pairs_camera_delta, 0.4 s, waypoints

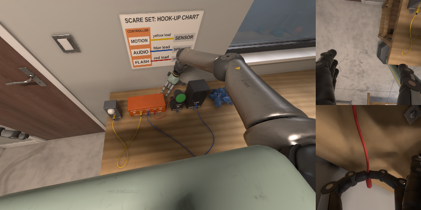R 98 -143 870, -21 50 84, -55 64 -53, 0, tips 0 -11 129, 23 91 139, 0 6 131, -23 90 139. L -504 108 324, 0 57 82, 99 -14 10, 126, tips 0 76 145, 23 -74 147, 0 -74 147, -23 -74 147. Base. Head -10 55. Camera 665, 0 -57 -82

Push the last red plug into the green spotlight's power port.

R: position x=-24 y=-27 z=-80 rotation rx=-0.2 ry=+2.4 rz=+4.1 thumb thumb_x=+0 thumb_y=+4 thumb_z=-2 index index_x=+0 index_y=+2 index_z=-3 middle middle_x=+0 middle_y=-7 middle_z=-4 ring ring_x=+0 ring_y=+4 ring_z=-3 | L: position x=+0 y=+0 z=-1 | base forward=+0 left=+0 turn_left=+0.0
